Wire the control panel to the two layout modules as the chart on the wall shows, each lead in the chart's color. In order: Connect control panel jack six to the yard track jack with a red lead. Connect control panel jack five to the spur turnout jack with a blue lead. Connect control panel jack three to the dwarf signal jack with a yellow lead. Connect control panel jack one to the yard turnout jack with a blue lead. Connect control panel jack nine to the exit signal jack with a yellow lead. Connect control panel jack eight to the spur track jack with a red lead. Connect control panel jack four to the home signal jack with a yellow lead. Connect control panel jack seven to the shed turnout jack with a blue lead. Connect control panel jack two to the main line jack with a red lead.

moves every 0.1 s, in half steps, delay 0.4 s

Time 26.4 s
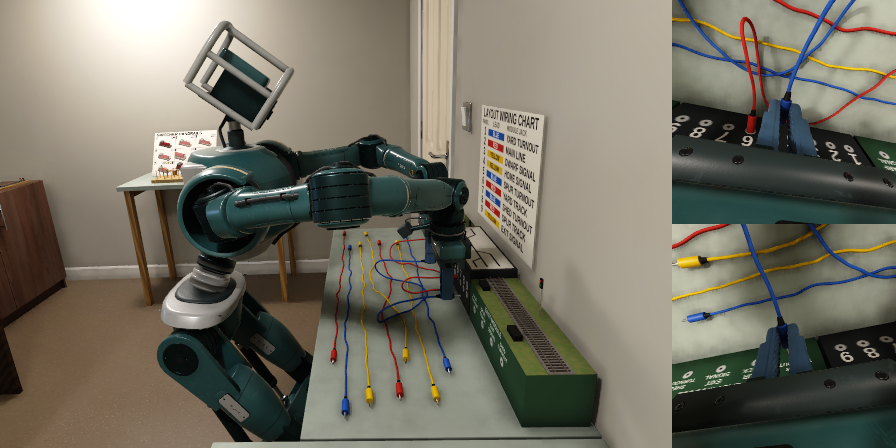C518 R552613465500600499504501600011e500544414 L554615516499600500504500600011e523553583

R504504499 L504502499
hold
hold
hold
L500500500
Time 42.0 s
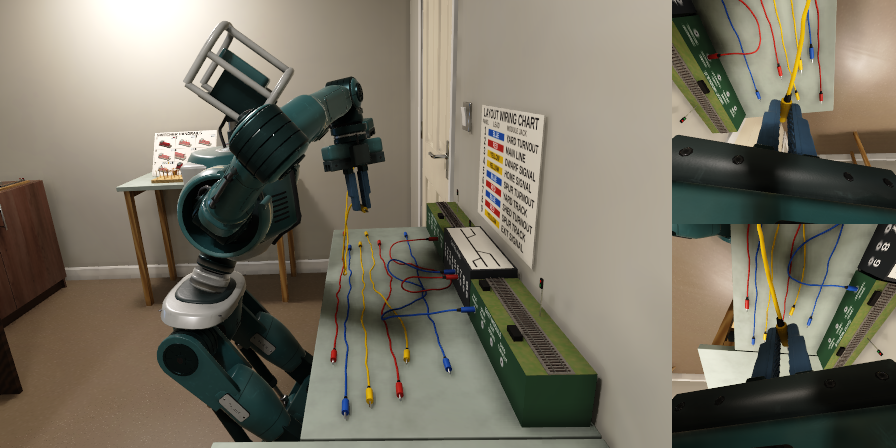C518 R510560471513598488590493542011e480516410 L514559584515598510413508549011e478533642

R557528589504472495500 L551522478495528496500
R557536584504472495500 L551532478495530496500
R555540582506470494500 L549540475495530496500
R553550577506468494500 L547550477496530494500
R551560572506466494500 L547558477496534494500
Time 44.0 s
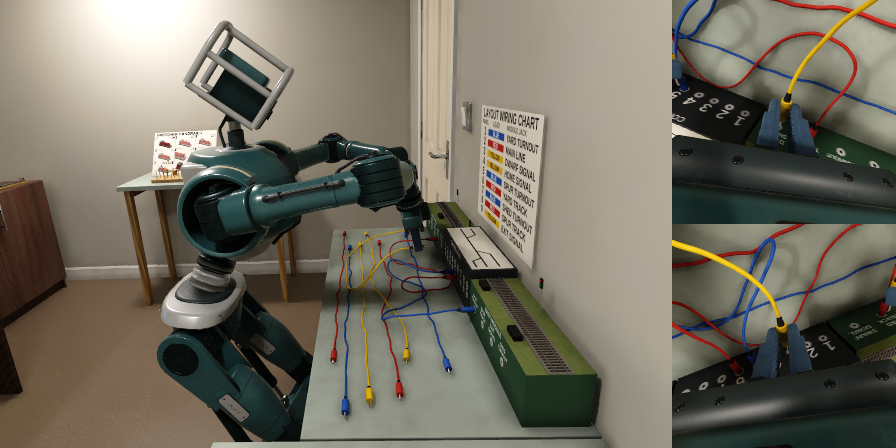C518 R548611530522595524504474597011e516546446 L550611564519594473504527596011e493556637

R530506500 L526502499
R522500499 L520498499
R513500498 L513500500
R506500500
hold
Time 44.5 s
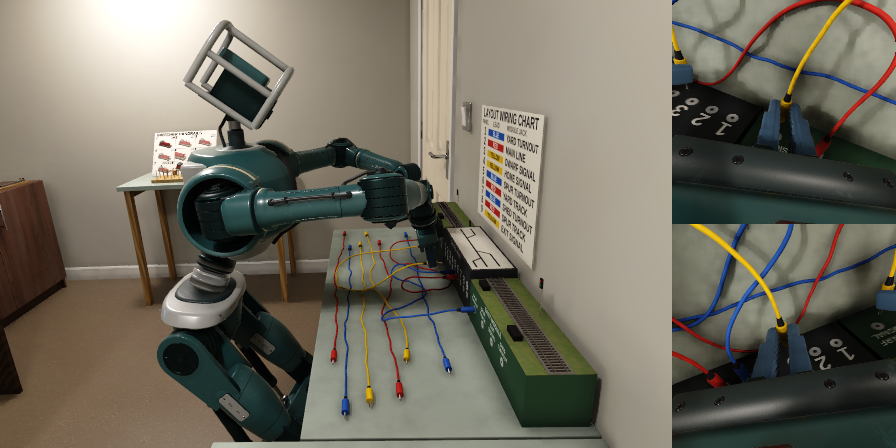C518 R558620530521595524504474597011e517552450 L559620563520594473504527596011e499558633

R500498500
hold
hold
hold
R502498501 L503498499
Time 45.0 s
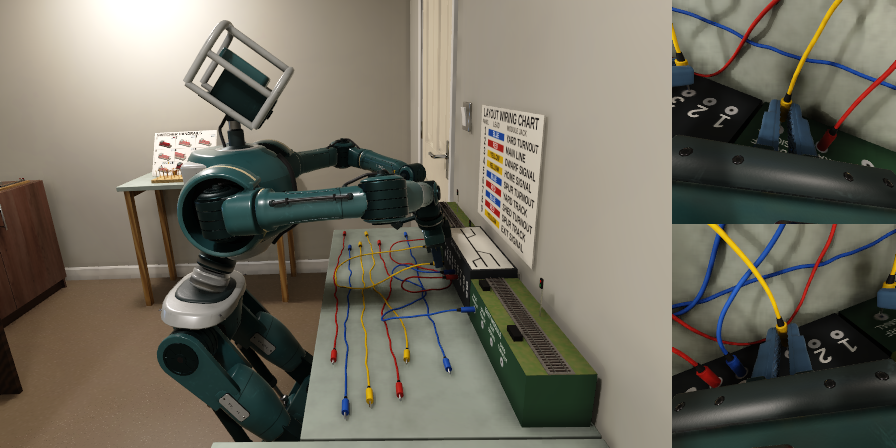C518 R561620530522595524504474597011e518553450 L562620563520594473504527596011e500558632

R503498503 L504498499
L503498499
hold
R500500500
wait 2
R502500501 L504502499
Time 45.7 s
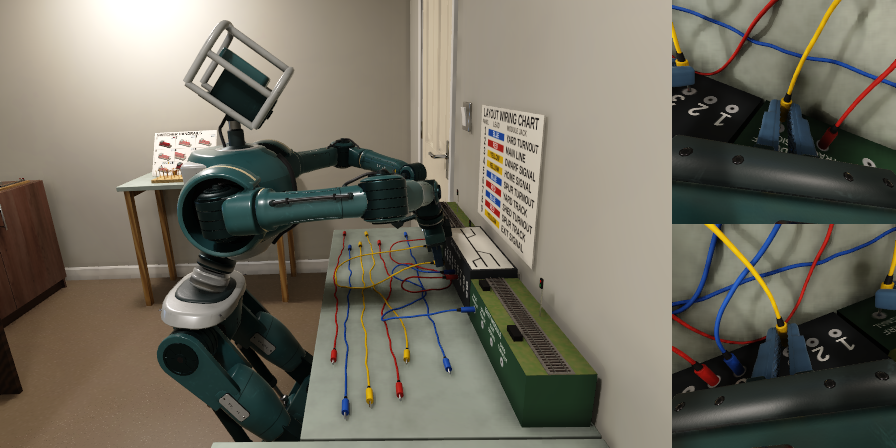C518 R561619531522595524504474597011e518553451 L562619562520594473504527596011e500558632

R506500500 L509502499
R508500501 L509500499
R509500499 L511500500
R509500499 L511500500
hold
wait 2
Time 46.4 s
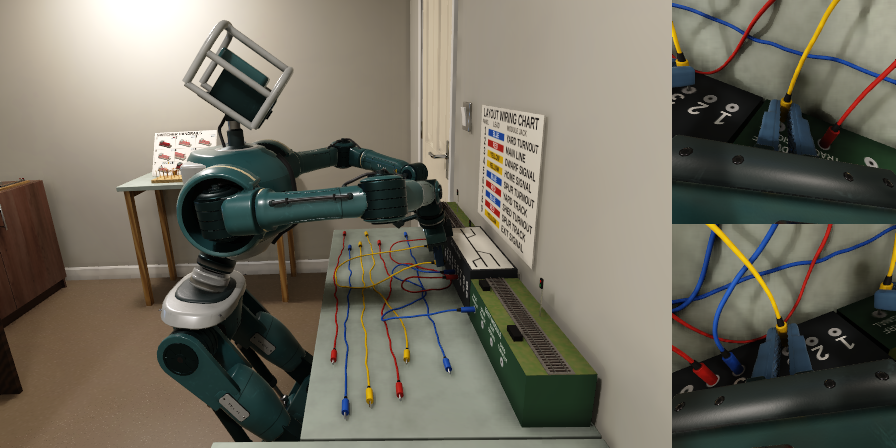C518 R562619531521595524504475597011e518553451 L563619562519595473504526596011e501558631

R508502501 L507502498
R512504502 L511502498
R515504501 L513504498
R515504501 L515504499
R517504500 L518504498
R519504501 L520504499
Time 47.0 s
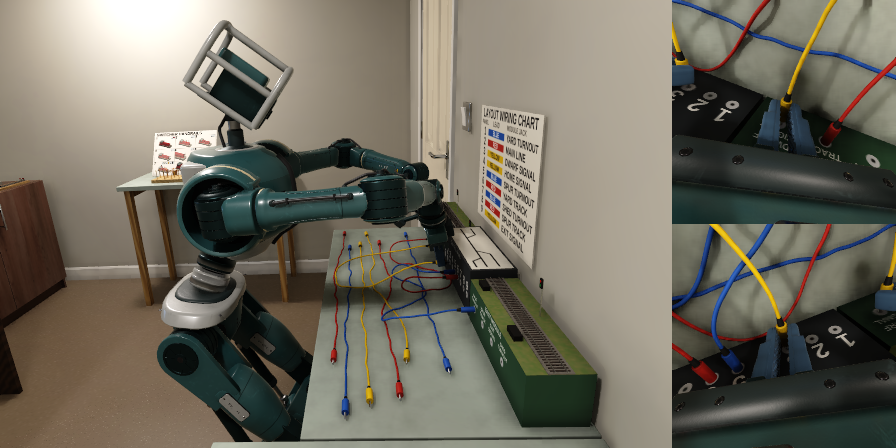C518 R563619531521595524504475597011e518553452 L564619562520594473504526596011e501558630

R522506499 L518504498
R519506501 L515504499
hold
hold
R511504500 L511502500
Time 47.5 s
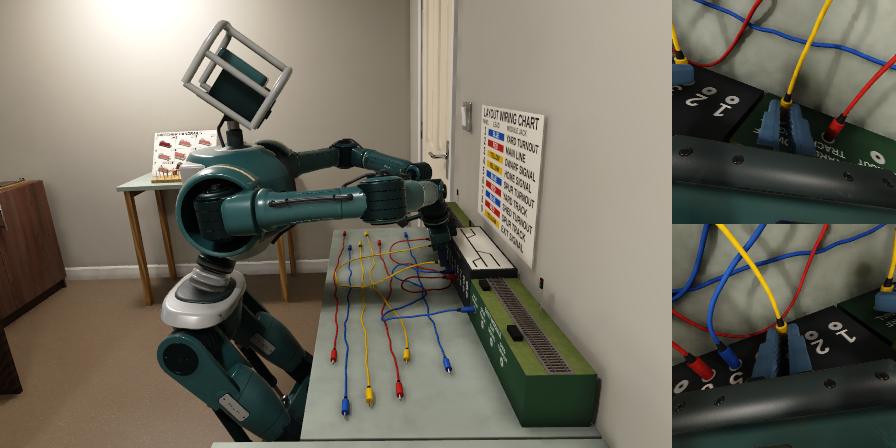C518 R565619531521595524504475597011e518554453 L566619562519595473504526596011e503558629

R504502499 L506500500
R502502501 L503498499
R500500500 L502498501
R498500499
hold
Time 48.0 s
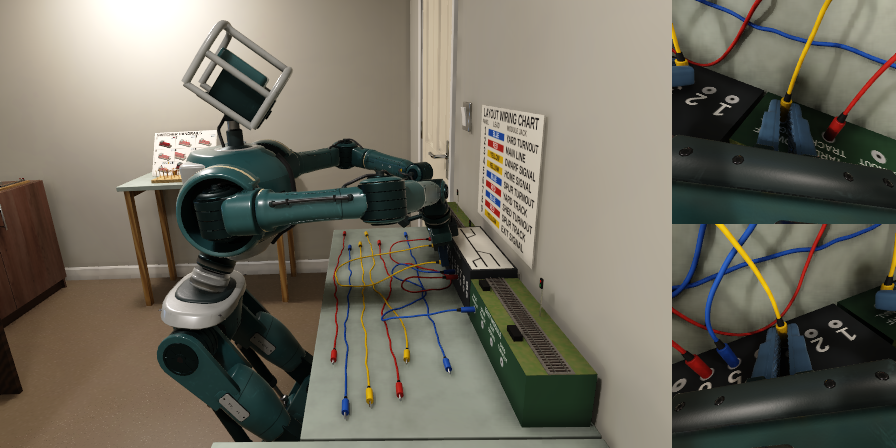C518 R565619531521595524504474597011e518554452 L566619562519595473504526596011e502558629

hold
R498500499500500500515 L500498500501500498515
R498500499500500500509 L500498500501500498510
L500498500
hold
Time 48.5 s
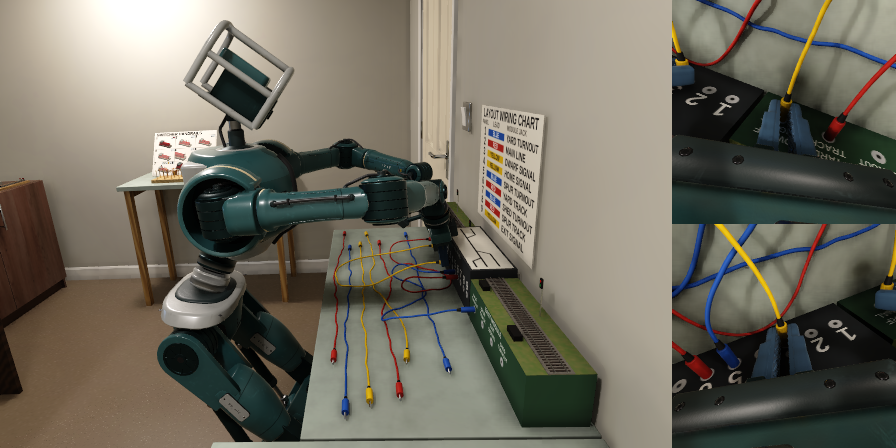C518 R565619531522595524504474597011e518553452 L566619562519594473504527596011e502558629

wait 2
R499492497 L499492502
R496482494 L496482505
R490468486e495472483 L490466511
R484456473 L486454516
R478444456 L483442524
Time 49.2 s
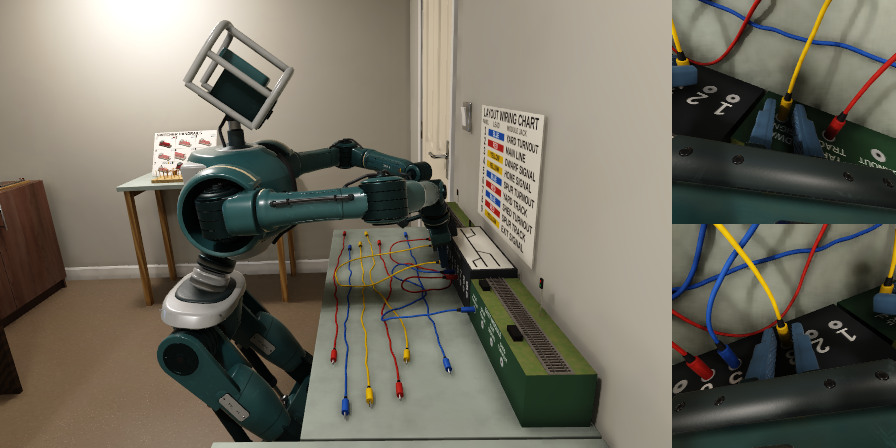C518 R564619530522595524504474597020e518553452 L566618562520594473504526596021e502558630

R474442442500502500500 L481440529499498502500
R475450434497510501500 L481450536501488503500
R480460433496522505500 L484462537503478503500
R482468427495530507500 L488470540505470504500
R483472424496536505500 L489476541505464504500
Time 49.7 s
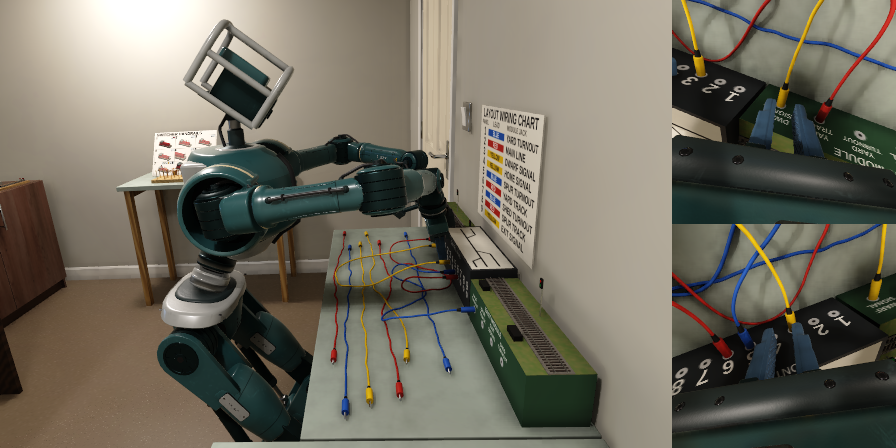C518 R560608523522594524504474596020e514545441 L563607567520594473504526596021e497554634

R481480417496538505500 L491480542504462506500
R481484410494538506505 L494484547506462506504
R484490403494536506500e462484448 L494490551507464505500e481488510
R487492400495538507500e458488446 L491494554505462504500
R490494399495538507500e458494446 L491496554505462504500
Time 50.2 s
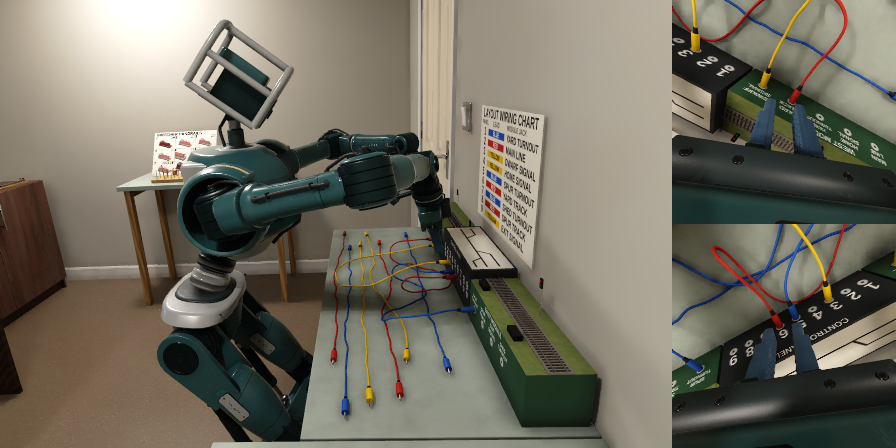C518 R555598503524596516528477593020e507538426 L559598577523596482479523595021e491551639

R491498397494536506500 L491502554506464506500
R489504400494536504500 L494506551506464506500
R489508409494538504500 L496510547505462504500
R488510415495538507500 L494512545505462504500
R486512421495536507500 L493514544505464504500
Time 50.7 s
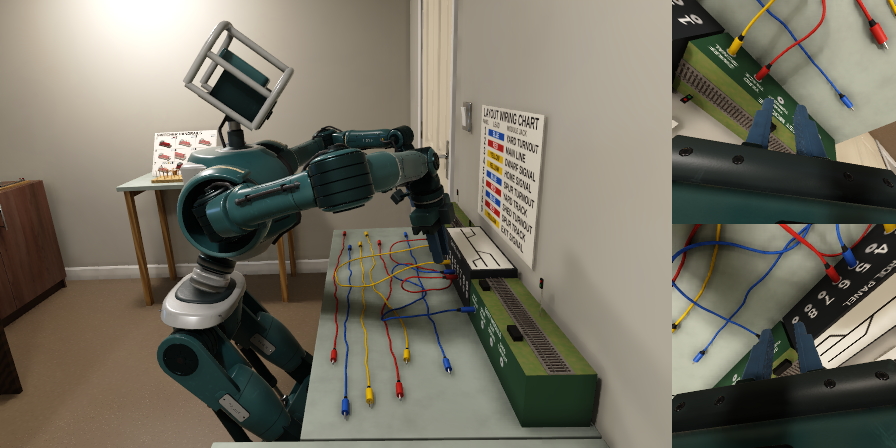C518 R551596477522597503560484578025e496536411 L557595591523597494447517583025e486549642

R487514425494538504500 L491516542507464505500
R486518433494538504504e476502483 L491520535506462506504
R486522444494536506500 L495522532504462506500
R490524452494536506500 L497522526505464504497
R492524459496538505497 L494522521507464505500
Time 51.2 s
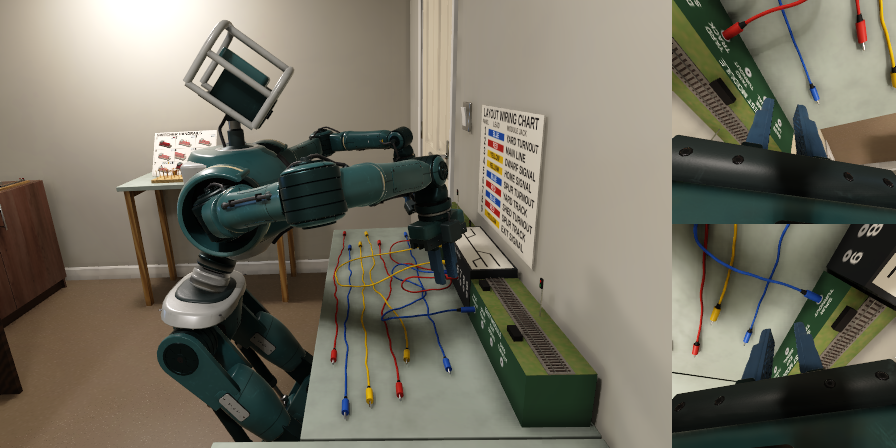C518 R548598453516598493584490554025e487539402 L555598604518598506421511560025e483550643

R493526466496538505500 L494524517507462505500e511496493
R493528472494536506500 L495526515505462504500
R494530475494536506500 L495528515505464504500
R494538475497528503500 L495540515503474503500
R497548473497518501500 L493552512501482503500
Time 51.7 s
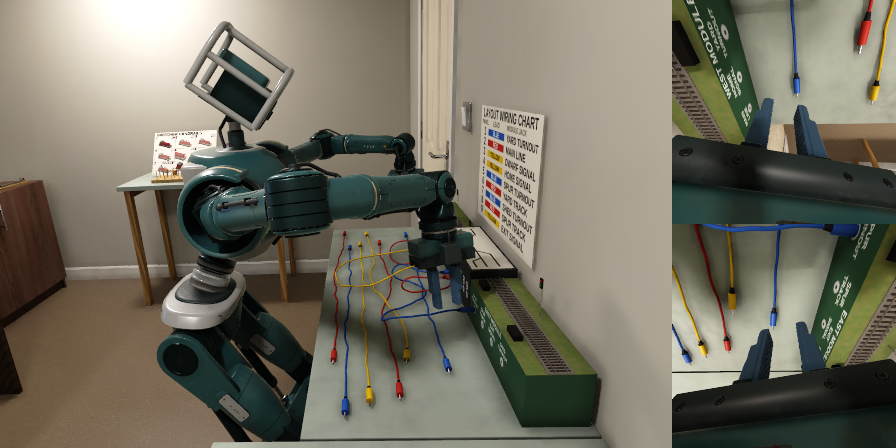C518 R545604439507598484598496521026e484540400 L553604611509598516405504530026e485551642

R497556478499510502500 L491560512501490503500
R499562485 L495560509
R499554491 L499552504
R499542497 L500542500
R498528499 L500530500
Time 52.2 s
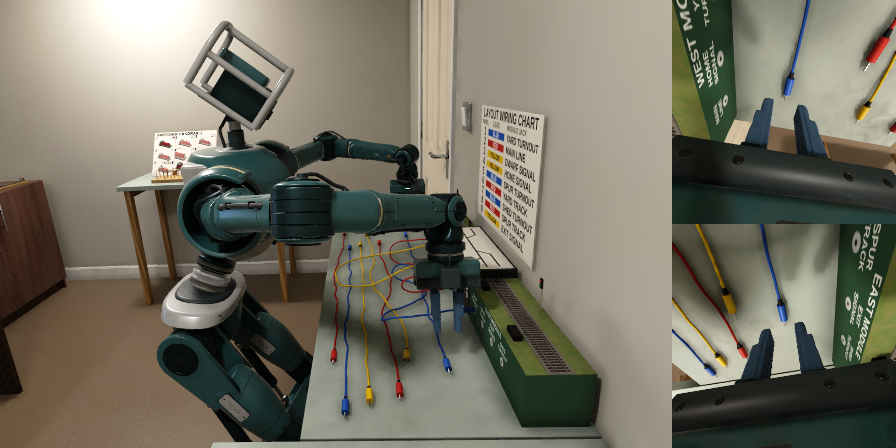C518 R544615432499598479600500496026e486545400 L552615615501598520400501504026e486554642

R498518499 L500518500
hold
R500502500 L500502500
hold
hold
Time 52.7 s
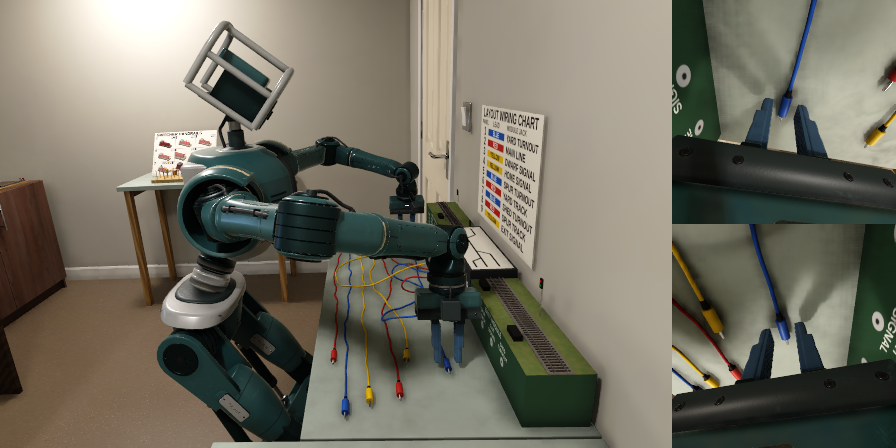C518 R543626430498598479600501496026e487549399 L551627616501598521400500504026e487557642

R500506500500500500492e501494503 L498504499500500500492
R497510501500500500474 L496508501500500500474e497496501
R499508502
hold
hold
hold
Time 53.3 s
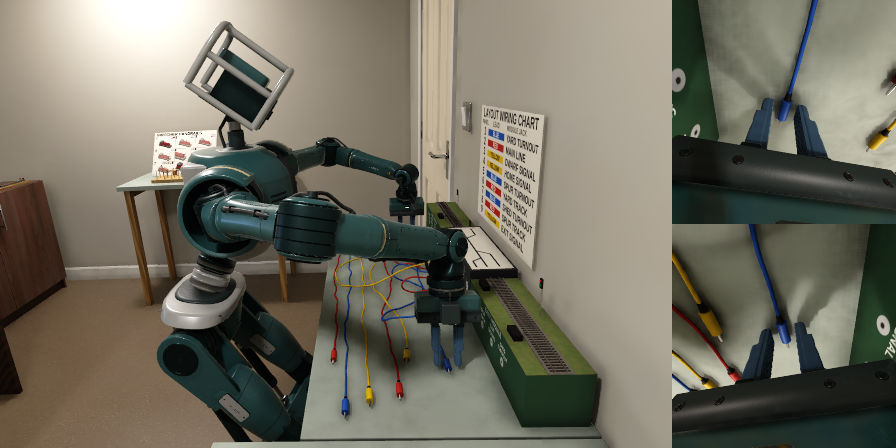C518 R543628430498598479600501496017e487548400 L551628616501598521400500504022e487557642

hold
R499496502 L501496498
R497488503 L501490498
R492476505 L499480497
R484466509 L495472496
R474456512 L495468492
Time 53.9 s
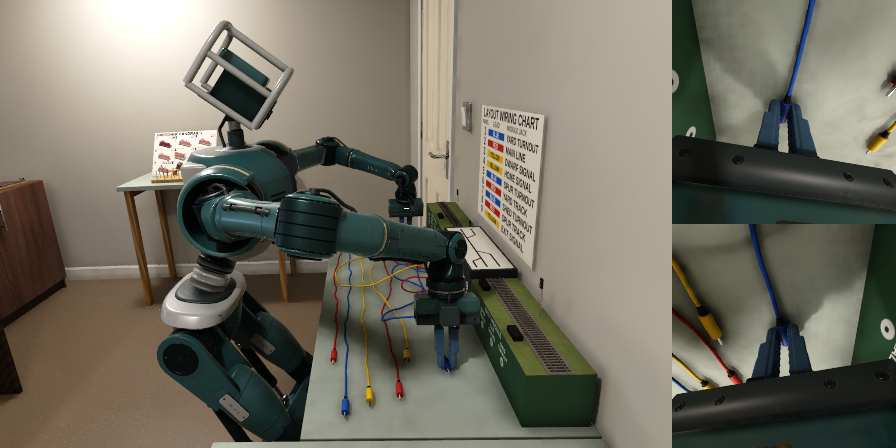C518 R543628431498598479600501496010e487548400 L551628616501598521400500504011e487557642

R465446515 L493466489
R450442516 L492464487
R436442517 L491466484
R430442517 L492470482
R426442516 L492474482
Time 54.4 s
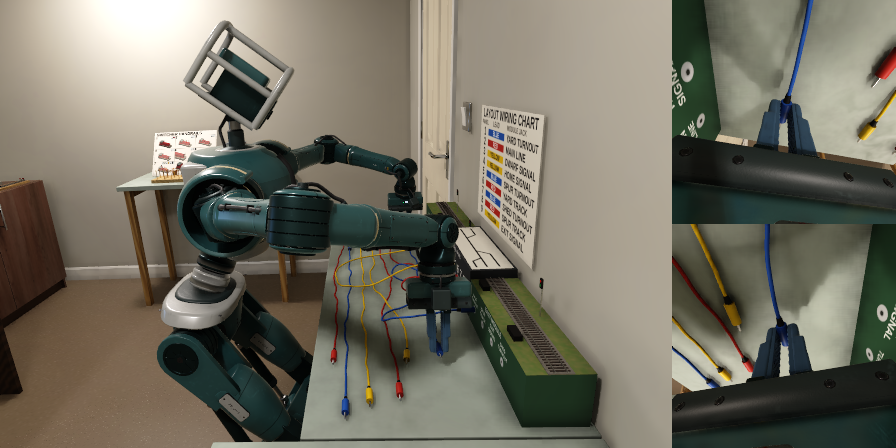C518 R538618433499598480600500496010e483545398 L550621614501598521400500504011e486555642

R426442518 L490476481
R429442519 L489480483
R433434527500498500500 L489482483500502500500
R438426537500492500500e482468502 L491482484500508500500
R446428549500482500500 L493482483498518499500
